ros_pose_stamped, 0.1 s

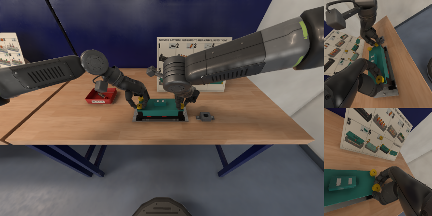R 509 -83 84, 1 0 -100, 81 -59 0, 17, tips 14 30 124, 24 62 125, 6 63 125, -10 42 56, -22 42 51. L 509 103 84, 0 0 -100, -29 96 0, 17, tips 16 -31 124, 24 -63 125, 6 -62 125, -10 -42 56, -22 -41 51. Base. Head 0 36. Camera 165 1 414, 70 0 -71, 0 -100 0
right_pose: {position: {x: 0.5093, y: -0.0834, z: 0.0837}, orientation: {x: 0.890, y: 0.455, z: 0.003, w: 0.001}}
right_gripper: {position: 0.0171}
right_thumb: {thumb_x: 0.0145, thumb_y: 0.0304, thumb_z: 0.1239}
right_index: {index_x: 0.0239, index_y: 0.0619, index_z: 0.1254}
right_middle: {middle_x: 0.0056, middle_y: 0.0632, middle_z: 0.1250}
right_ring: {ring_x: -0.0104, ring_y: 0.0421, ring_z: 0.0561}
right_little: {little_x: -0.0218, little_y: 0.0417, little_z: 0.0513}
left_pose: {position: {x: 0.5085, y: 0.1026, z: 0.0842}, orientation: {x: 0.145, y: -0.989, z: 0.000, w: 0.001}}
left_gripper: {position: 0.0168}
left_thumb: {thumb_x: 0.0158, thumb_y: -0.0307, thumb_z: 0.1239}
left_index: {index_x: 0.0237, index_y: -0.0627, index_z: 0.1254}
left_middle: {middle_x: 0.0061, middle_y: -0.0623, middle_z: 0.1246}
left_ring: {ring_x: -0.0102, ring_y: -0.0420, ring_z: 0.0562}
left_little: {little_x: -0.0216, little_y: -0.0410, little_z: 0.0509}
base: {forward: 0.0000, left: 0.0000, turn_left: 0.000}
head: {pan: 0.002, tilt: 0.621}

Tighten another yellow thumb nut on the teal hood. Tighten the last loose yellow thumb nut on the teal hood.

right_pose: {position: {x: 0.5092, y: -0.0835, z: 0.0827}, orientation: {x: 0.969, y: 0.248, z: -0.002, w: 0.000}}
right_gripper: {position: 0.0026}
right_thumb: {thumb_x: 0.0184, thumb_y: 0.0504, thumb_z: 0.1169}
right_index: {index_x: 0.0218, index_y: 0.0508, index_z: 0.1223}
right_middle: {middle_x: 0.0057, middle_y: 0.0542, middle_z: 0.1210}
right_ring: {ring_x: -0.0106, ring_y: 0.0424, ring_z: 0.0557}
right_little: {little_x: -0.0212, little_y: 0.0409, little_z: 0.0520}
left_pose: {position: {x: 0.5085, y: 0.1024, z: 0.0841}, orientation: {x: -0.081, y: -0.997, z: -0.004, w: 0.001}}
left_gripper: {position: 0.0019}
left_thumb: {thumb_x: 0.0172, thumb_y: -0.0504, thumb_z: 0.1170}
left_index: {index_x: 0.0216, index_y: -0.0504, index_z: 0.1214}
left_middle: {middle_x: 0.0058, middle_y: -0.0537, middle_z: 0.1206}
left_ring: {ring_x: -0.0104, ring_y: -0.0422, ring_z: 0.0560}
left_little: {little_x: -0.0208, little_y: -0.0402, little_z: 0.0514}
base: {forward: 0.0000, left: 0.0001, turn_left: 0.000}
